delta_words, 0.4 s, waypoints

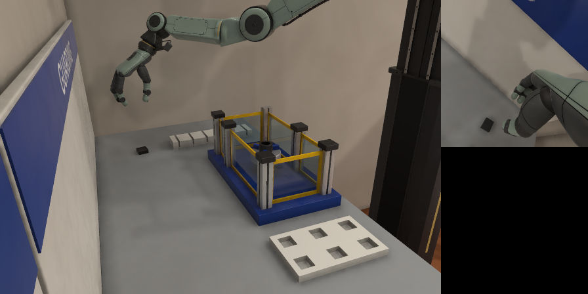R -309 326 1167, 0 100 0, -89 0 -46, 53, tips 19 20 149, 27 92 150, 6 92 150, -16 93 145. Base. Camera 532, -1 41 91, 100 4 0

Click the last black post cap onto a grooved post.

R down 104 close 1t500500500i500500500r500499500 B500500500
